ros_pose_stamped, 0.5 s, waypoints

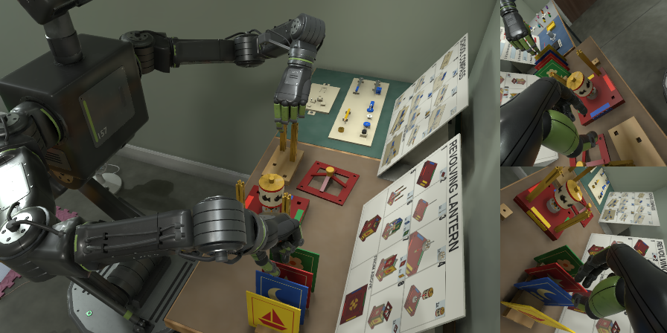R 615 -235 951, 31 0 -95, 0 100 0, 14, tips 14 32 124, 23 62 125, 6 61 125, -10 40 66, -21 39 59. L 496 153 966, 0 -1 -100, -1 100 -1, 17, tips 15 -25 124, 15 -69 125, 6 -43 74, -10 -40 66, -21 -39 59. Base. Camera 747 -643 1540, -30 70 -65, 92 38 -2
right_pose: {position: {x: 0.6148, y: -0.2347, z: 0.9510}, orientation: {x: 0.000, y: 0.988, z: 0.001, w: 0.157}}
right_gripper: {position: 0.0144}
right_thumb: {thumb_x: 0.0145, thumb_y: 0.0319, thumb_z: 0.1244}
right_index: {index_x: 0.0235, index_y: 0.0617, index_z: 0.1251}
right_middle: {middle_x: 0.0062, middle_y: 0.0611, middle_z: 0.1248}
right_ring: {ring_x: -0.0096, ring_y: 0.0400, ring_z: 0.0659}
right_little: {little_x: -0.0213, little_y: 0.0389, little_z: 0.0594}
left_pose: {position: {x: 0.4958, y: 0.1533, z: 0.9661}, orientation: {x: 0.003, y: -1.000, z: 0.003, w: 0.001}}
left_gripper: {position: 0.0167}
left_thumb: {thumb_x: 0.0154, thumb_y: -0.0246, thumb_z: 0.1241}
left_index: {index_x: 0.0154, index_y: -0.0692, index_z: 0.1253}
left_middle: {middle_x: 0.0062, middle_y: -0.0434, middle_z: 0.0739}
left_ring: {ring_x: -0.0097, ring_y: -0.0404, ring_z: 0.0661}
left_little: {little_x: -0.0214, little_y: -0.0391, little_z: 0.0593}
base: {forward: 0.0000, left: 0.0000, turn_left: 0.000}

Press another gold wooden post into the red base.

right_gripper: {position: 0.0145}
right_thumb: {thumb_x: 0.0145, thumb_y: 0.0318, thumb_z: 0.1245}
right_index: {index_x: 0.0235, index_y: 0.0619, index_z: 0.1251}
right_middle: {middle_x: 0.0062, middle_y: 0.0613, middle_z: 0.1249}
right_ring: {ring_x: -0.0097, ring_y: 0.0400, ring_z: 0.0659}
right_little: {little_x: -0.0211, little_y: 0.0390, little_z: 0.0595}
left_pose: {position: {x: 0.5047, y: 0.2072, z: 0.9582}, orientation: {x: 0.002, y: -1.000, z: 0.001, w: 0.002}}
left_gripper: {position: 0.0168}
left_thumb: {thumb_x: 0.0155, thumb_y: -0.0245, thumb_z: 0.1241}
left_index: {index_x: 0.0153, index_y: -0.0691, index_z: 0.1252}
left_middle: {middle_x: 0.0063, middle_y: -0.0435, middle_z: 0.0737}
left_ring: {ring_x: -0.0098, ring_y: -0.0404, ring_z: 0.0654}
left_little: {little_x: -0.0210, little_y: -0.0390, little_z: 0.0591}
base: {forward: 0.0001, left: 0.0001, turn_left: 0.000}
